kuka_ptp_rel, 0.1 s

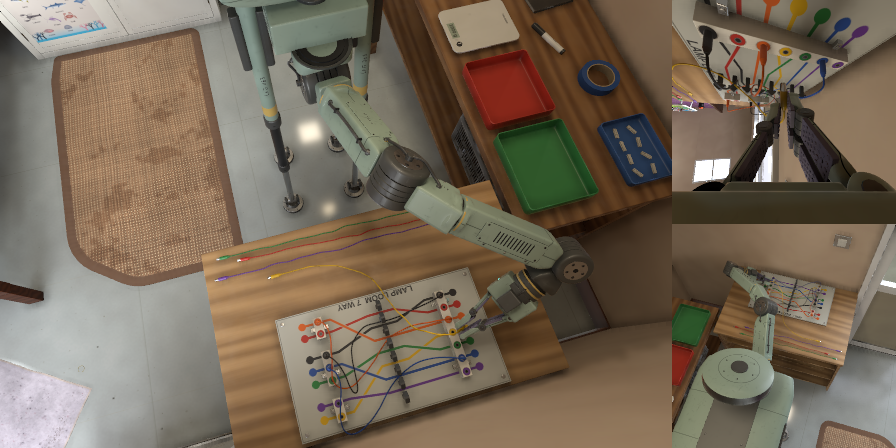R joints -4 110 -119 61 -100 109 -55, 852 150 124, 27 -76 -60, 94 33 0, 7. Torso joints 592. Base. Camera 851 -136 1038, -31 8 -95, 26 96 0

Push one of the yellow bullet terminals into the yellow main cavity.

PTP_REL {A1 0.34, A2 -0.87, A3 -0.62, A4 0.41, A5 -0.56, A6 -0.80, A7 0.65}
GRIP(0.0)
